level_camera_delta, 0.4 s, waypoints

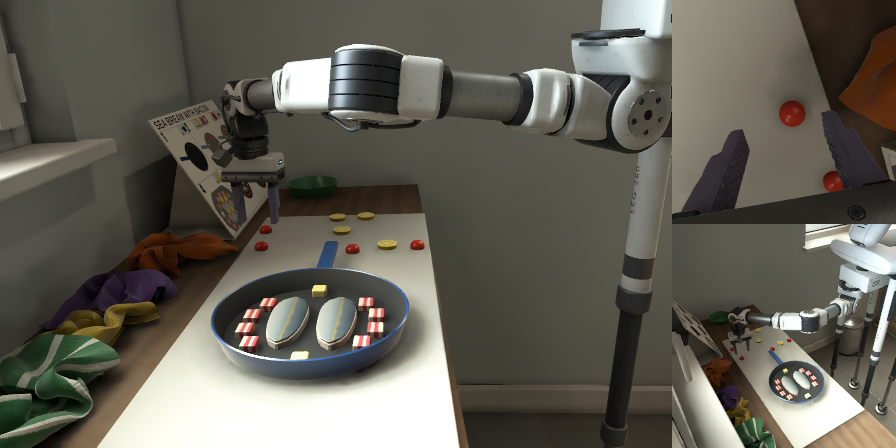R -169 307 999, 0 100 -1, -97 0 26, 57. Base. Camera 391, -2 31 95, 100 6 0

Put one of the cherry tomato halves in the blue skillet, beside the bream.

R496509512500500500500 B500500500
